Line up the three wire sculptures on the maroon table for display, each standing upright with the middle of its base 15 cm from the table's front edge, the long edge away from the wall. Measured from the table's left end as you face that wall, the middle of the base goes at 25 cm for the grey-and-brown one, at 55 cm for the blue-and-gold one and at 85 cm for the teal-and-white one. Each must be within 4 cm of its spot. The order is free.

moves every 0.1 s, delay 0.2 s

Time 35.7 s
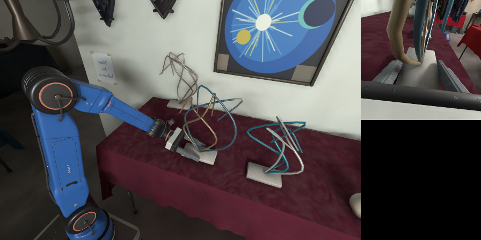C536 R530665408589529465463499407090

R500500499
hold
hold
R499496499
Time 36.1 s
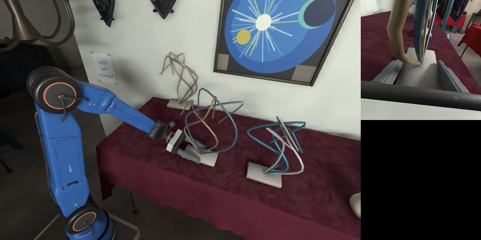C536 R531667408589528465463500407090

hold
hold
hold
R499498500500500500532
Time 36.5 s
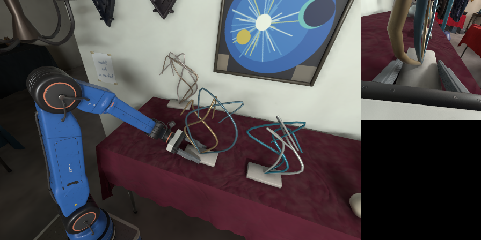C536 R531667408589528465463500407090

hold
hold
hold
hold
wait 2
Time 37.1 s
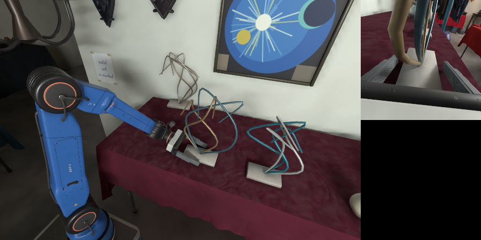C536 R531667408589528465463500407122

R497498501
R493498502
R488497504
R483496506
R478494509
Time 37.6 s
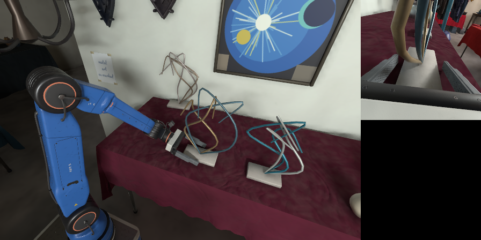C536 R530667409589528465463500407122

R474493509
R471492511
R471493512
R471492512
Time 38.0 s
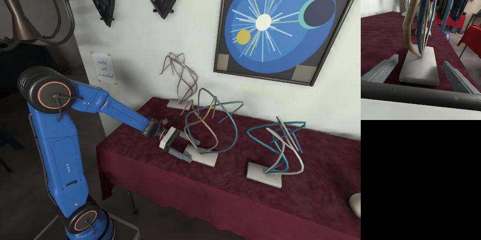C536 R521665412589528465463500407122

R471491511
R473491510
R477492509
R483493507
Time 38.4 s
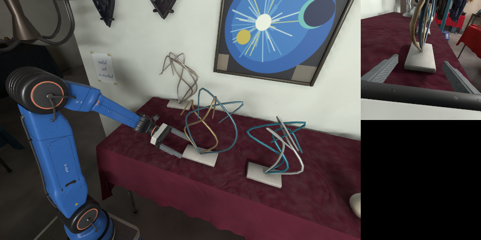C536 R509663417589528465463500407122

R487494504
R492497502
R496498501
hold
